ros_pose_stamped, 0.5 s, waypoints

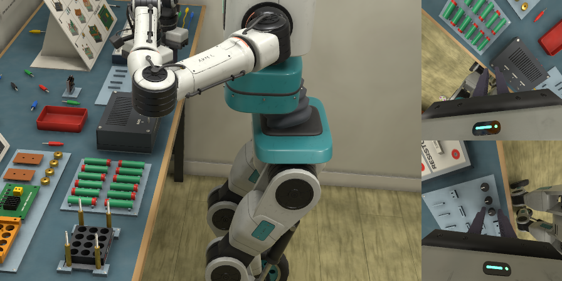R 308 -229 23, 0 0 -100, -90 44 0, 36. L 324 153 139, 0 0 -100, 76 -66 0, 18. Base. Camera 178 1660 984, -1 -85 -53, -100 -1 4
right_pose: {position: {x: 0.3084, y: -0.2293, z: 0.0232}, orientation: {x: -0.527, y: 0.850, z: 0.000, w: 0.001}}
right_gripper: {position: 0.0357}
left_pose: {position: {x: 0.3240, y: 0.1530, z: 0.1394}, orientation: {x: -0.910, y: -0.415, z: 0.000, w: 0.001}}
left_gripper: {position: 0.0181}
base: {forward: 0.0000, left: 0.0000, turn_left: 0.000}

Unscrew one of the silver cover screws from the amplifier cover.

right_pose: {position: {x: 0.3154, y: -0.2198, z: 0.0845}, orientation: {x: -0.472, y: 0.881, z: 0.000, w: 0.000}}
left_pose: {position: {x: 0.3248, y: 0.1523, z: 0.1214}, orientation: {x: -0.999, y: -0.038, z: 0.000, w: 0.000}}
